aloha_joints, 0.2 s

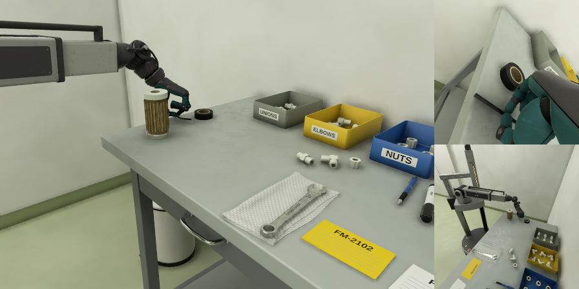R joints -62 83 146 -32 -60 44, 446 584 12, 7 -15 -99, 90 44 0, 0, tips 18 40 104, 20 54 103, 7 33 76, -8 30 69, -17 31 61. Torso joints 685. Camera 648 -445 386, -7 91 -41, 100 8 0
[-1.087, 1.456, 0.146, -0.561, -1.055, 0.763, 0.00, 0.018, 0.040, 0.104, 0.020, 0.054, 0.103, 0.007, 0.033, 0.076, -0.008, 0.030, 0.069, -0.017, 0.031, 0.061, 0.685]

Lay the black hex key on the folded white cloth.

[-1.087, 1.461, 0.146, -0.560, -1.060, 0.760, 0.00, 0.018, 0.042, 0.103, 0.020, 0.052, 0.102, 0.007, 0.033, 0.077, -0.008, 0.030, 0.069, -0.017, 0.032, 0.063, 0.685]
